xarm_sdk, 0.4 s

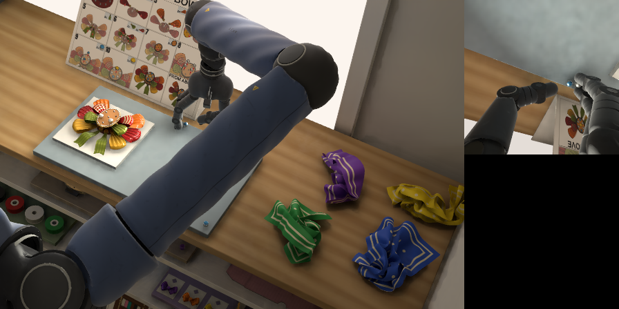R 815 -124 39, 0 0 -100, -32 95 0, 37, tips 0 16 157, 15 73 179, -15 78 179. Camera -436 -730 1416, 63 27 -73, 47 -88 8
arm.set_servo_cartesian([814.5, -124.1, 39.5, 179.7, -0.1, -161.6])
arm.set_gripper_position(207)
arm.move_thumb(0.0, 16.1, 157.4)
arm.move_index(15.2, 73.1, 179.0)
arm.move_middle(-15.2, 78.2, 178.7)

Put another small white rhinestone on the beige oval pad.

arm.set_servo_cartesian([814.4, -124.0, 39.4, 179.9, 0.0, -161.6])
arm.set_gripper_position(251)
arm.move_thumb(0.0, 16.0, 156.4)
arm.move_index(15.2, 88.6, 175.6)
arm.move_middle(-15.2, 77.2, 177.6)
